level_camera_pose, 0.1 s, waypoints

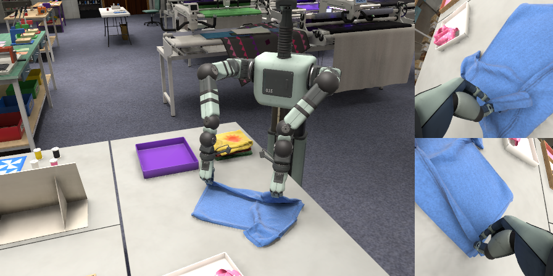R -4 848 1317, 16 89 43, -31 46 -83, 0, tips 13 33 103, 15 45 104, 6 38 53, -8 36 47. L 248 816 1159, 14 92 37, 33 -39 86, 0, tips 14 -31 104, 15 -44 104, 5 -38 53, -8 -36 47. Base. Camera 893, -1 44 90, 100 3 0
R499712579516589543469546417000t500500500i500500500m500500500r500500500 L562704540514592537533461586000t500500500i500500500m500500500r500500500 B500500500

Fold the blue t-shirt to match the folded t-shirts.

R499714579518586548470551419000t501511496i501491496 L561710537515591539532458585000t500489496i501510496
